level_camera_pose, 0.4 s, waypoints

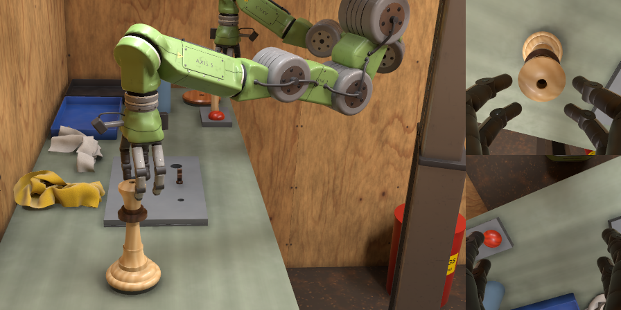R 4 518 1905, 0 100 0, -24 0 -97, 126, tips 18 -74 147, 18 74 147, -18 74 147, -18 -74 147. L -148 521 1118, 0 100 0, -39 0 92, 66, tips 18 40 147, 18 -43 146, -18 -34 146, -18 34 146. Base. Camera 735, 2 38 93, 100 -4 0
R501629726500600500476500403126t500500500i500500500m500500500r500500500 L463630529500600500461500592066t500500500i500500500m500500500r500500500 B500500500

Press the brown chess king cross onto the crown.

R501630726500600500476500403126 L463628529500600500461500592059t500498500i500505500m500497501r500503501
